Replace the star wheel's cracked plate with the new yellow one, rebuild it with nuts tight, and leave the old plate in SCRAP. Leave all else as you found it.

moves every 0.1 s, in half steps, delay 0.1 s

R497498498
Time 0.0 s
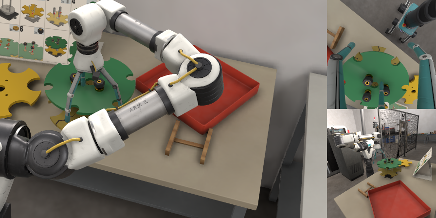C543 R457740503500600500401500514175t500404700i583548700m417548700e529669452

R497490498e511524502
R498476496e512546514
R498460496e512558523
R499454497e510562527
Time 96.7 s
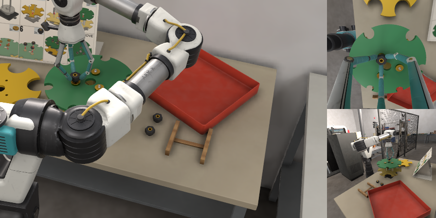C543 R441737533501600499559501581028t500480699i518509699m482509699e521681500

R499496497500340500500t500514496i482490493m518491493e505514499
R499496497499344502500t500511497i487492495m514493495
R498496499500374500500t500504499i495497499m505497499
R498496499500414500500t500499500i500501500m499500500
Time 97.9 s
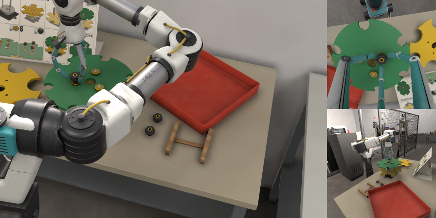C543 R441737533500600500440500580044t500471699i525514699m475513700e521684501

R497498498498606499500i499500500e502490497
R497498498498632499500
R497498498499644497500
R498498499501648498500
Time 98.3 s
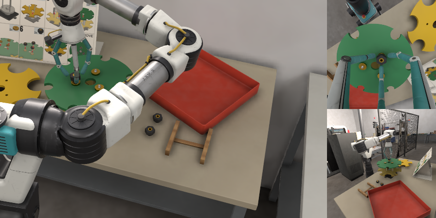C543 R441737533500600499482501598044t500472699i525514699m476514700e521683501

R498498499501650498500e506488494
R498498499500650500500
R498498496500650500500
R497498498500650500500
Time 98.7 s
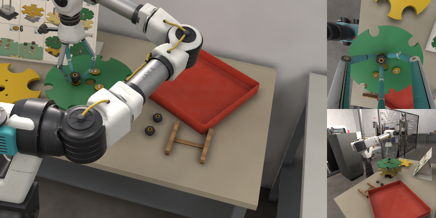C543 R441737533500600499560501580044t500472699i525514699m476514700e521681500

R497498498501648498500e507484492
R498498499501648498500
R498498499499650497500
R499498497498650499500
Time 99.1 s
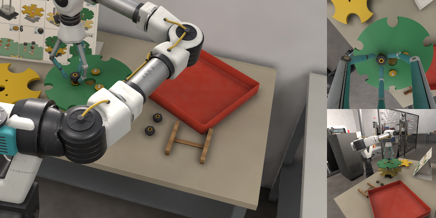C543 R441737533500600499600500509044t500472699i525514699m476514700e522678500

R497498498500650500500e508486491
R497498498500650500500
R497496498501650498500
R499498497499650497500e505480491
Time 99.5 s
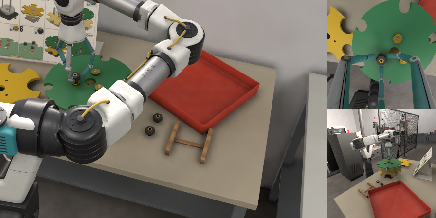C543 R441737533499600499566500425044t500472699i525514699m476514700e522675499

R498498499501650498500
R499498497500650500500
R497496498500648500500t500504500i496498500m505498500
R497498498500648500500t500510500i491495500m509495500
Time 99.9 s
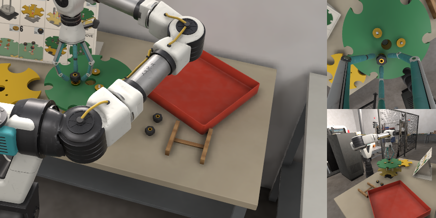C543 R441737533499600500499500400044t500472699i525514699m476514700e522673498

R497498498498632499500t500502500i496498499m504498499e502480492
R497498498498598499500t500508498i489494497m511494496
R497498498500540500500t500513495i482490493m518489492
R498498499500462500500t500517494i478487491m523486491
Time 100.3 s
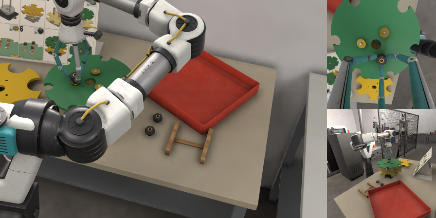C543 R441737533499600500432499426029t500478699i518510698m482511699e522670497

R498496499500398500500i478489492m521486492
R498496499500362500500m521487492
R498496499502346501500t500514496i480488492
R498496499502342501500m522488491e503518502
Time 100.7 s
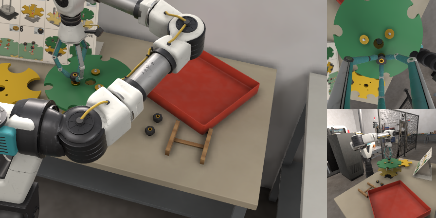C543 R441737533499600499463499407026t500481698i516510698m483510698e522671497

R497496498502340501500
R497494498502338501500
R497494498500338500500
R497494498500338500500
